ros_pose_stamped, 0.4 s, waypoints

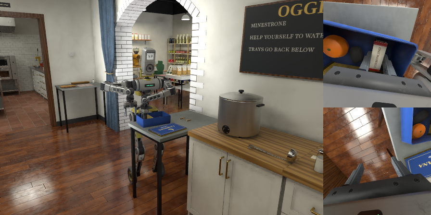R 427 -325 153, 0 0 -100, -2 100 0, 79. L 278 -146 28, 0 -8 -100, -100 -2 0, 31. Base. Camera 2332 -956 743, -87 43 -25, 44 90 0
right_pose: {position: {x: 0.4270, y: -0.3249, z: 0.1531}, orientation: {x: 0.009, y: -1.000, z: 0.000, w: 0.000}}
right_gripper: {position: 0.0793}
left_pose: {position: {x: 0.2776, y: -0.1464, z: 0.0284}, orientation: {x: 0.713, y: -0.700, z: 0.027, w: 0.027}}
left_gripper: {position: 0.0313}
base: {forward: 0.0000, left: 0.0000, turn_left: 0.000}

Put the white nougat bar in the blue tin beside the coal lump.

right_pose: {position: {x: 0.4269, y: -0.3249, z: 0.1530}, orientation: {x: 0.009, y: -1.000, z: 0.000, w: 0.000}}
left_pose: {position: {x: 0.2768, y: -0.1468, z: 0.0226}, orientation: {x: 0.713, y: -0.700, z: 0.027, w: 0.027}}
left_gripper: {position: 0.0269}
base: {forward: 0.0001, left: 0.0001, turn_left: 0.000}
